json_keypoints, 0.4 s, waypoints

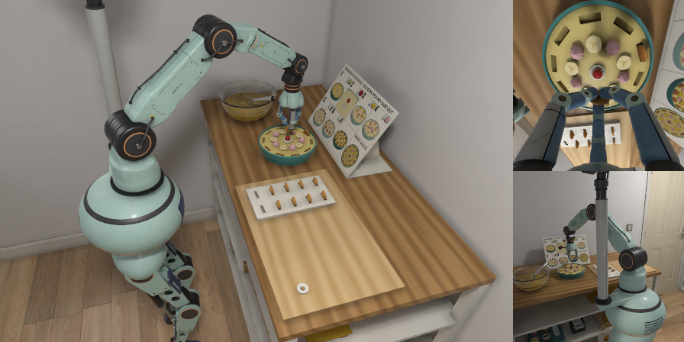R 564 190 127, -2 -3 -100, 78 -63 0, 7, tips 0 -10 146, 9 5 146, -12 7 147. Base. Camera 104 -980 921, 21 74 -63, 96 -27 0
{"arm": {"points": [566.5, 193.5, 246.8, 553.6, 198.8, 126.8, 574.7, 181.9, 126.8], "thumb": [0.0, -9.9, 146.3], "index": [9.2, 5.2, 145.5], "middle": [-12.3, 6.8, 147.2]}, "base": [0.0, 0.0, 0.000]}

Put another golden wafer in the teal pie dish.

{"arm": {"points": [618.3, 271.7, 226.5, 611.5, 277.4, 106.4, 620.5, 259.6, 106.7], "thumb": [0.0, -4.8, 143.7], "index": [5.0, 6.1, 143.9], "middle": [-3.1, 1.0, 142.0]}, "base": [0.0, 0.2, 0.000]}
